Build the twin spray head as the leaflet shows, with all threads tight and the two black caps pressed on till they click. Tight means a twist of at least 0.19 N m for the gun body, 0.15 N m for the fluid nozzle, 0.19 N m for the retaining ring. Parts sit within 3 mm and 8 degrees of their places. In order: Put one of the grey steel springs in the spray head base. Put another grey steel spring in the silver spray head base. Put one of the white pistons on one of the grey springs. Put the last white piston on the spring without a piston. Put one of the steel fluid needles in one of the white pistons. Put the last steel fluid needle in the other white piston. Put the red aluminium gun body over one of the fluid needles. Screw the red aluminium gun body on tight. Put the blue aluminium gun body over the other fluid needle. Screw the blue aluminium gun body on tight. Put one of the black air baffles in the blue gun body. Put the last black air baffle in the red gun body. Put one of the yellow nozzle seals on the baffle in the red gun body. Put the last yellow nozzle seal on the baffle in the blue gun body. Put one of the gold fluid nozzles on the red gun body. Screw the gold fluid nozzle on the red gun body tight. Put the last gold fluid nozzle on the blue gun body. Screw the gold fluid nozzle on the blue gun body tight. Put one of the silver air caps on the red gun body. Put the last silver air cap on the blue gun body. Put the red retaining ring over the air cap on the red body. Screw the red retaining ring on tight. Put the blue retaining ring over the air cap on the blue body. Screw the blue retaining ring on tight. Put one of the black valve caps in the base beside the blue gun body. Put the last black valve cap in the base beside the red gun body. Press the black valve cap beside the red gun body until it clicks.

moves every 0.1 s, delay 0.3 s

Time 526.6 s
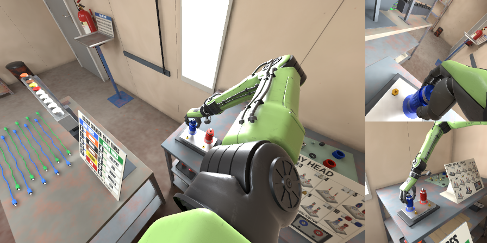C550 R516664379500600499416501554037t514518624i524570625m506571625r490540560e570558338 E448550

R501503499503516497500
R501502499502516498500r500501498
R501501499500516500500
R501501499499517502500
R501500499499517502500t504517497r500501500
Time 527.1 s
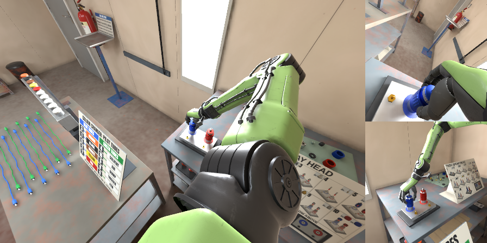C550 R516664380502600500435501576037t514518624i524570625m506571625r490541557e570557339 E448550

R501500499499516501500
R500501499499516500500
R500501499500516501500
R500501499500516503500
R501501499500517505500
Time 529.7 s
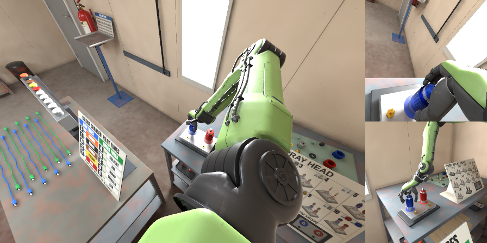C550 R516664379498600499473500596057t514510624i524583626m507583625r490540566e557551345 E448550

R499501500501484499500
R499501500502484499500
R499502500501484499500
R500502500498484501500
R501500501497484502500
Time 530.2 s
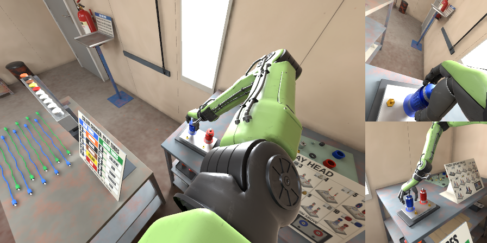C550 R516664379501600499449501586057t514510624i524583626m506583625r490540566e567556340 E448550

R501499501497484503500
R500498499499484502500
R500498499501484500500
R500498499504484498500
R500498498505484498500
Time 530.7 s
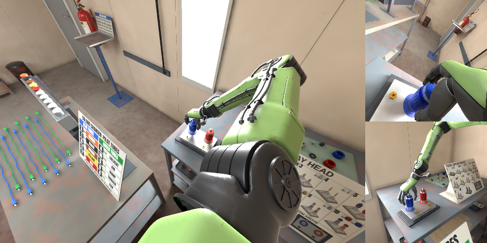C550 R516664379500600498424502565057t514510624i524583626m506583625r490540566e571558337 E448550

R499498498505485498500
R500498499506484498500
R500499499505487498500
hold
hold
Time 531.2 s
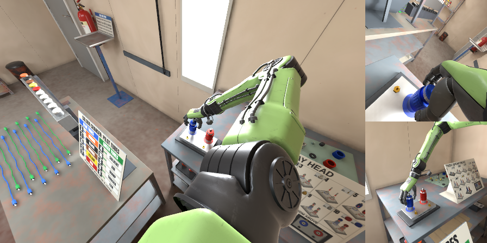C550 R516664378502600504409500541057t514510624i524583626m506583625r490540566e571558337 E448550

hold
Rt501506500i500495500m500495500
hold
Rt500505500i500495500m500495500
Rt500504500i500495500m500495500
Rt500504500i500494500m500495500
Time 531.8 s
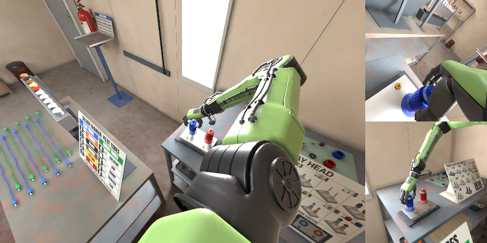C550 R516663378503600508405500530055t515512624i524582626m506582625r490540566e571558338 E448550

Rt500504500i500494500m500495500
Rt500504500i500494500m500495500
Rt500502500i499498500m500499500
Rt500508499i499496499m500497499r500500499
R500500500t501514497i499494498m500494498r500500497
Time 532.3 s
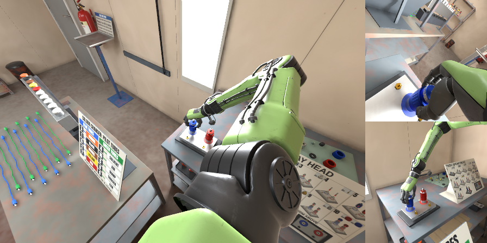C550 R516663378503600508405500530040t515518624i524573626m506574625r490540566e571558338 E448550

Rt501516497i499492498m500493498
Rt501517496i499491498m499491497r500500497
R499500500499503501500t501516497r500500497
R500500501496509501500
R500501502495514502500r500500497
R500501502494516502500
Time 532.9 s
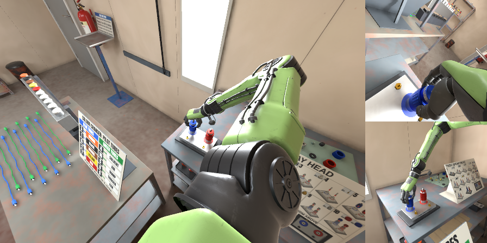C550 R516663378503600508405500531037t515520624i524571625m506573625r490540562e571558338 E448550

R500501501495517502500m500492498r500501497
R501502501496517502500
R501503501497517501500
R500503500500516499500r500501499
R500503500502516498500
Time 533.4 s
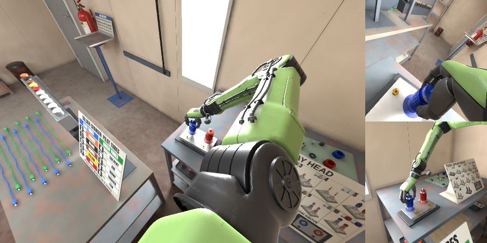C550 R516664379501600499416501554037t515520624i524571625m506572625r490541558e570558338 E448550

R500503499503516498500
R501502499502516498500m500493499r499501499
R501501500500516500500
R502501500499517502500
R502500500498517502500
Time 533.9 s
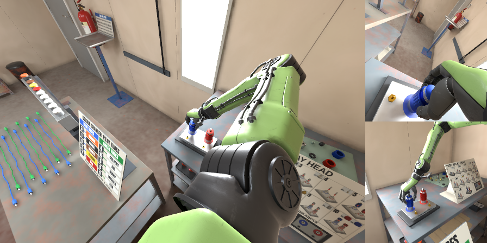C550 R516664379502600501435501576037t514519624i524570625m506572625r490542556e570557339 E448550

R501500500499516501500
R501501500500516500500
R501501500500516501500
R501501499500516503500
R501501499500517505500
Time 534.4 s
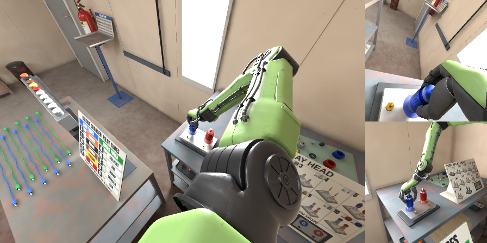C550 R516664379500600499457501590037t514520624i524571625m506572625r489543556e565554341 E448550

R502501499499517508500
R502501499498513507500
R501500499499506504500t504517497m500492498
Rt502508499i499496499m500496499
Rt499500500i500499500m500499500
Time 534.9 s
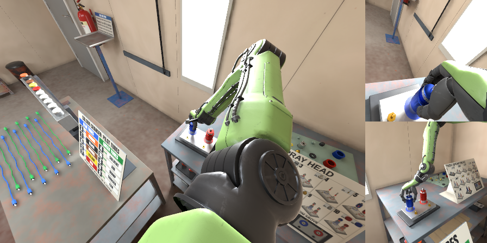C550 R516664379490600500487499599037t514520624i524571625m506572625r489543556e557551345 E448550

Rt499498500i500501500m500501500
Rt499497500i500502500m500502500
Rt500496500i500504500m500504500
Rt500493500i500509500m500508500r500499503
R500500500t501494500i500509500m500508500r501498506
Rm500505500r501498507
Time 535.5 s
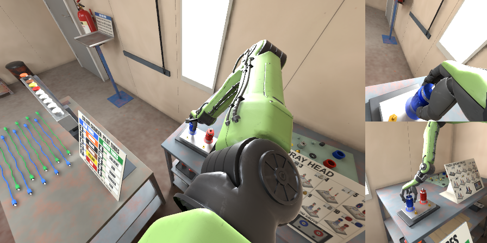C550 R516664379489599500490499600042t514517624i524573626m506575625r489543556e557551345 E448550

Rr500499506
Rr500500504
R500500500500497498500r500500503
R499500500501491494500
R498500500501486492500
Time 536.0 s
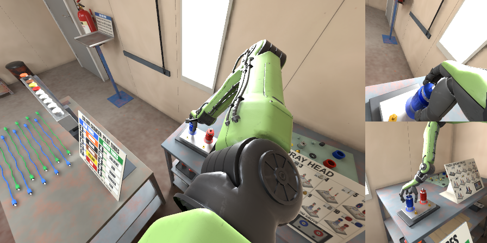C550 R516664379489599500490499600057t515511624i524583626m506583625r490540564e557551345 E448550

R498500500500484493500
R499499500499484496500
R501499500499484498500
R501499500500483499500
R500500500501483499500
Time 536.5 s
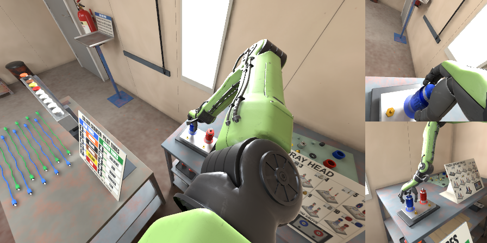C550 R516664379499600499471501596057t515510624i524583626m506583625r490540566e557551345 E448550

R499500499501484499500
R499501499501484498500
R500502499500484499500
R500502500499484501500
R500501500498484503500
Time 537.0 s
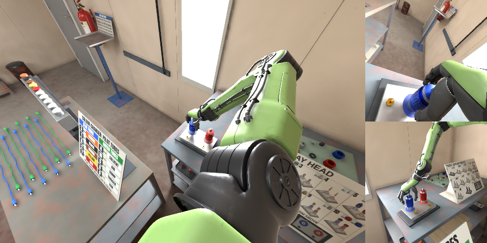C550 R516664379502600500444501583057t515510624i524583626m506583625r490540566e567556340 E448550

R500499501497484503500
R501498500499484501500
R500498500501484500500
R499498499503484499500
R499498498505484498500
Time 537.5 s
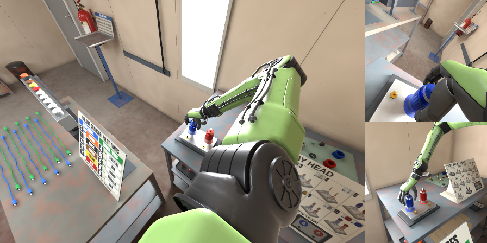C550 R516664379500600497422502563057t515510624i524583626m506583625r490540566e571558337 E448550

R500498499506484498500
R500499499506484498500
R500499499504488498500
R499499499502494499500
hold
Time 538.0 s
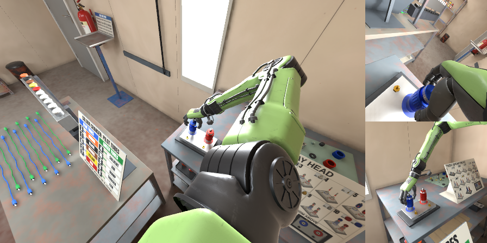C550 R516664379502600505407500538057t515510624i524583626m506583625r490540566e571558337 E448550

R500500500
hold
Rt500505500i500495500m500495500
hold
Rt500505500i500495500m500495500
Rt500504500i500495500m500495500
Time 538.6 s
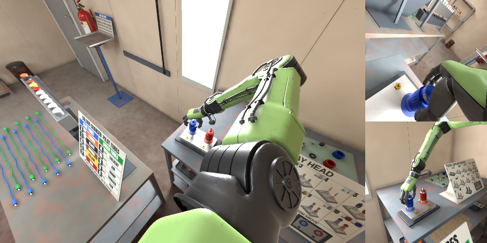C550 R516663379503600508405500530057t515511624i524583626m506583625r490540566e571558338 E448550

Rt500504500i500495500m500495500
Rt500504500i500494500m500495500
Rt500504500i500494500m500494500
Rt500499500i500494500m500499500
Rt500505499i499497499m500497499
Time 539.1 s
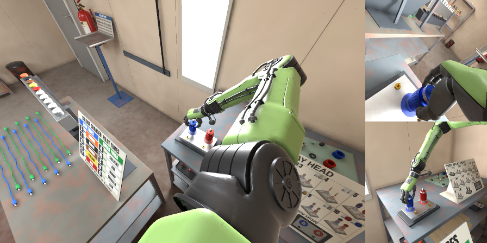C550 R516663379503600508405500530041t515518624i524574626m506574626r490540566e571558338 E448550

Rt501512498i499496499m500495498r500500497
R500501500499503500500t501518497i499493498m500493497
R500501500496509501500t501516497r500500497
R500501501495514502500t501517497i499491498m500492498r500500497
R500501501495516502500t503516497
R500502501495517502500r500500497
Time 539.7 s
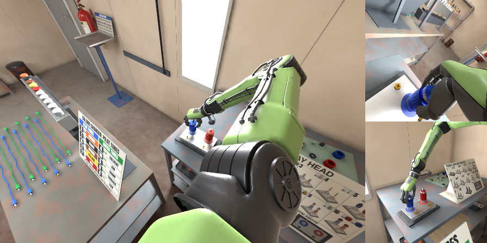C550 R516663379503600507406500533037t514519624i524571625m506572625r490540563e571558338 E448550

R501502500495517502500
R501503500497517501500r500501497
R500504500500516499500
R500504499502516498500
R500502499503517498500i499493499r500501498
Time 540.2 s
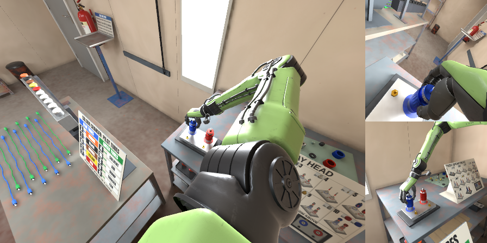C550 R516664379500600498419501559037t514519624i524571625m507572625r490541559e571558338 E448550

R501501499502517499500
R501501499500516500500
R501500500499516501500
R501500500498516502500t505518497r500501500
R501500499499516501500
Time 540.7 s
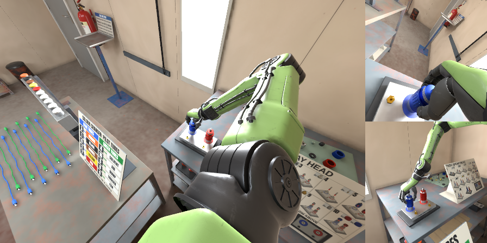C550 R516664379502600501440500580037t514519624i524570625m506571625r490542556e570557339 E448550

R500500499499517500500
R499501499500517501500
R499501499500516503500
R500501499500516505500
R501501499499516508500
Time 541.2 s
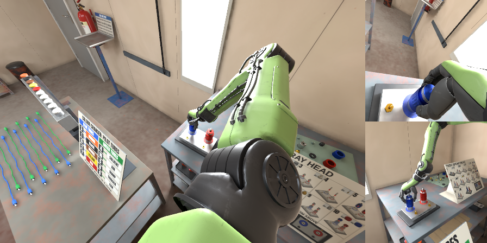C550 R516664379500600499465501594037t515520624i524571626m506572625r490543556e562553343 E448550

R501501499499513507500
R500500499499507504500
Rt502508499i499496499m500496499
Rt499500500i500499500m500499500
Rt500498500i500501500m500501500
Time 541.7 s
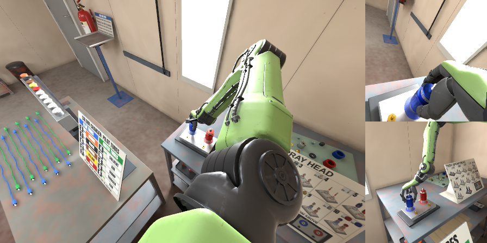C550 R516664379489599500490499599036t515520624i524571626m506572625r490543556e556551345 E448550

Rt500497500i500503500m500503500
Rt500497500i500504500m500504500
Rt501493500i500509500m500508500r500499502
Ri500509500m500508500r500498506
Rm500505500r500497507
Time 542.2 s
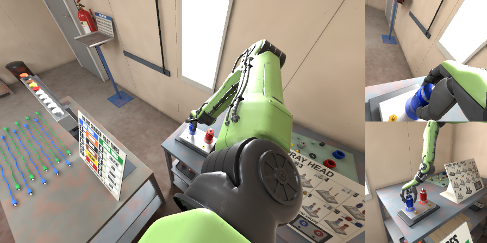C550 R516664379489599500490499600041t514517624i524573626m506574625r490543556e557551345 E448550

Rr500498506
Rr500499504
R500500500500497498500i499500500r500500503
R499500500501490494500
R498500500501486492500
